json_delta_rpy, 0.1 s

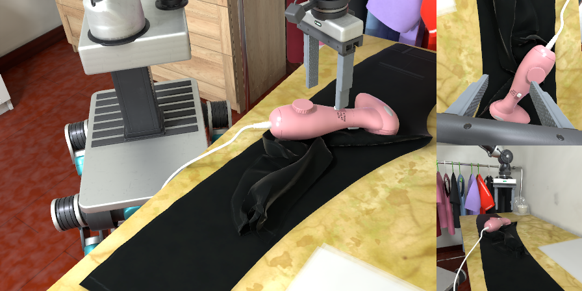R 417 417 179, 0 0 -100, -92 -38 0, 80. Camera 1242 161 762, -77 3 -63, 12 99 -10

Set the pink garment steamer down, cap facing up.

{"arm": {"position": {"x": -10.3, "y": 13.0, "z": -2.8}, "rotation": {"roll": 0.0, "pitch": 0.0, "yaw": -3.5}}}
